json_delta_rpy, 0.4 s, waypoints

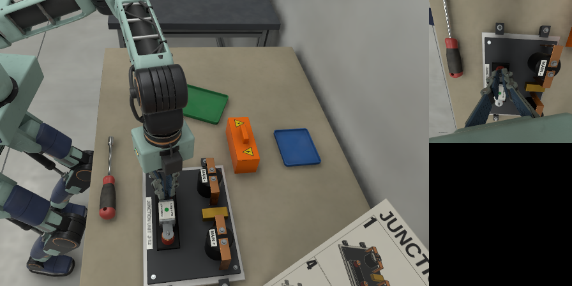R 506 -257 68, 0 0 -100, 90 44 0, 9. Camera 555 -620 674, 7 63 -77, 100 0 9

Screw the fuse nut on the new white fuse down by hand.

{"arm": {"position": {"x": -1.0, "y": -0.2, "z": -0.1}, "rotation": {"roll": -0.1, "pitch": 0.0, "yaw": -0.1}, "grip": 0.18}}
